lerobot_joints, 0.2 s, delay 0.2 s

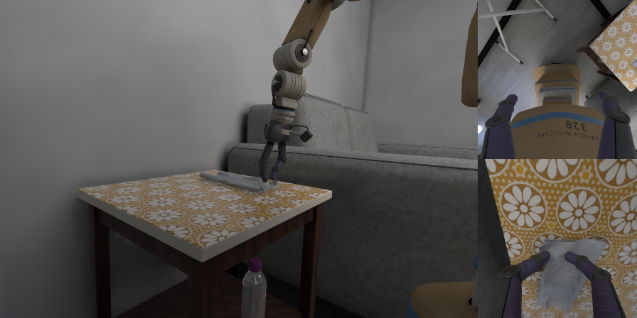R joints -7 116 -43 118 -20 -9 64, 240 -568 532, 13 -11 -99, 68 73 2, 23, tips 0 -20 146, 0 20 147. L joints 170 -11 -104 82 -67 71 -80, 284 -10 919, 0 0 -100, 0 -100 0, 126, tips 0 75 146, 0 -74 147. Torso joints 206. Camera 386 98 650, -9 -99 -11, -100 9 3
{"right_j1.pos": -7.0, "right_j2.pos": 116.2, "right_j3.pos": -42.7, "right_j4.pos": 118.3, "right_j5.pos": -19.8, "right_j6.pos": -9.2, "right_j7.pos": 64.0, "right_grip.pos": 18, "right_thumb_x.pos": 0.0, "right_thumb_y.pos": -19.8, "right_thumb_z.pos": 146.2, "right_index_x.pos": 0.0, "right_index_y.pos": 19.7, "right_index_z.pos": 146.8, "left_j1.pos": 169.9, "left_j2.pos": -10.9, "left_j3.pos": -103.9, "left_j4.pos": 81.8, "left_j5.pos": -67.3, "left_j6.pos": 70.8, "left_j7.pos": -80.5, "left_grip.pos": 100, "left_thumb_x.pos": 0.0, "left_thumb_y.pos": 74.6, "left_thumb_z.pos": 146.0, "left_index_x.pos": 0.0, "left_index_y.pos": -74.0, "left_index_z.pos": 146.5, "t1.pos": 206.3}

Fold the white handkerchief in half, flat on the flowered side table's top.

{"right_j1.pos": -9.9, "right_j2.pos": 113.2, "right_j3.pos": -38.4, "right_j4.pos": 117.5, "right_j5.pos": -23.0, "right_j6.pos": -12.0, "right_j7.pos": 64.0, "right_grip.pos": 18, "right_thumb_x.pos": 0.0, "right_thumb_y.pos": -19.0, "right_thumb_z.pos": 145.8, "right_index_x.pos": 0.0, "right_index_y.pos": 19.8, "right_index_z.pos": 146.7, "left_j1.pos": 169.9, "left_j2.pos": -10.9, "left_j3.pos": -103.8, "left_j4.pos": 81.8, "left_j5.pos": -67.3, "left_j6.pos": 70.8, "left_j7.pos": -80.5, "left_grip.pos": 100, "left_thumb_x.pos": 0.0, "left_thumb_y.pos": 74.6, "left_thumb_z.pos": 146.0, "left_index_x.pos": 0.0, "left_index_y.pos": -74.0, "left_index_z.pos": 146.5, "t1.pos": 206.3}
